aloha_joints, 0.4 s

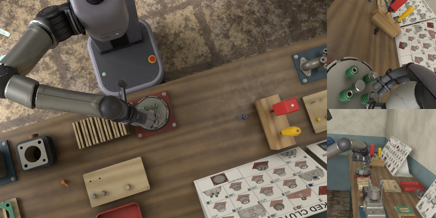R joints 131 35 62 111 -67 -42 12, 453 34 119, 0 -1 -100, 56 83 -1, 17, tips 13 24 104, 20 54 105, 5 54 105, -8 34 55. Torso joints 621. Base. Camera 548 61 1122, -11 3 -99, 31 95 0
[2.292, 0.615, 1.081, 1.936, -1.163, -0.734, 0.204, 0.21, 0.013, 0.024, 0.104, 0.020, 0.054, 0.105, 0.005, 0.054, 0.105, -0.008, 0.034, 0.055, 0.621, 0.000, 0.000, 0.000]

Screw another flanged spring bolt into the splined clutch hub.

[1.892, 0.527, 1.447, 1.507, -0.753, -1.282, -1.049, 0.21, 0.013, 0.024, 0.104, 0.020, 0.054, 0.105, 0.005, 0.055, 0.105, -0.008, 0.034, 0.055, 0.621, 0.000, 0.000, 0.000]
